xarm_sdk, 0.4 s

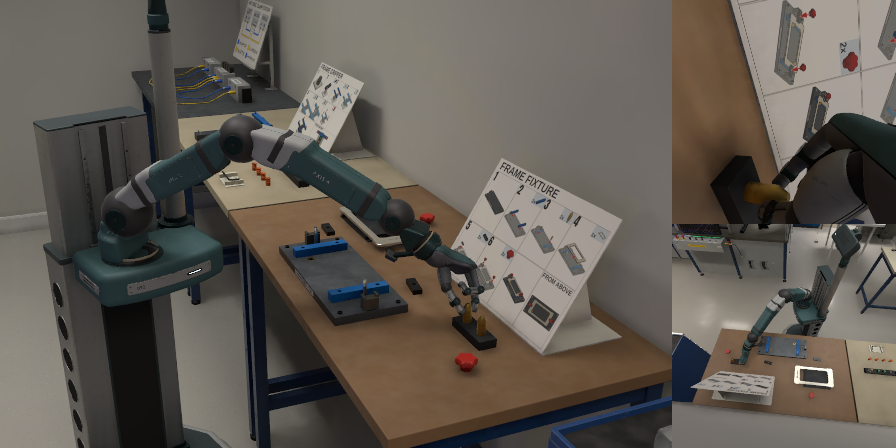R 687 445 52, 57 -16 -81, 26 96 0, 5, tips 15 32 124, 16 60 125, 6 44 72. Base. Camera 1624 -634 807, -73 57 -38, 62 78 0
arm.set_servo_cartesian([687.0, 444.9, 51.6, -179.8, 36.1, 164.8])
arm.set_gripper_position(45)
arm.move_thumb(15.2, 31.9, 124.0)
arm.move_index(15.5, 60.3, 125.3)
arm.move_middle(6.4, 43.7, 72.4)
base.move(0.0, 0.0, 0.0)

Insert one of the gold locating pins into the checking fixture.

arm.set_servo_cartesian([686.8, 444.4, 66.2, -179.9, 36.0, 164.9])
arm.set_gripper_position(0)
arm.move_thumb(15.9, 42.5, 121.3)
arm.move_index(17.0, 50.8, 122.2)
arm.move_middle(6.5, 43.7, 68.5)
